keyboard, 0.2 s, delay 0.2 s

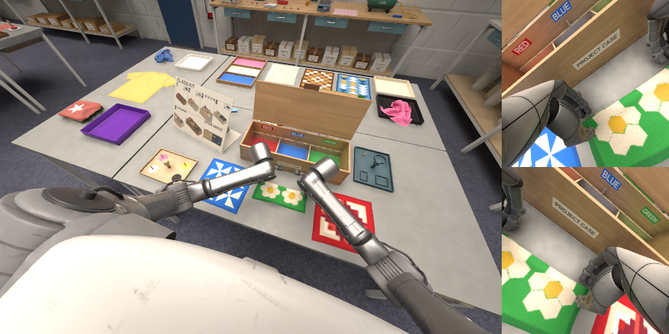R 254 717 368, -11 94 -33, 30 34 89, 28, tips 15 28 134, 25 71 136, 6 73 135, -11 72 132. L 63 717 432, -11 94 -32, -30 -34 -89, 27, tips 15 -29 134, 25 -73 135, 7 -73 135, -11 -72 131. Base. Head 20 54. Camera 743, 0 82 58, 100 0 0

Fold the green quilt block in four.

R> d1 r3 w3 x2 L> d1 r3 w3 x1
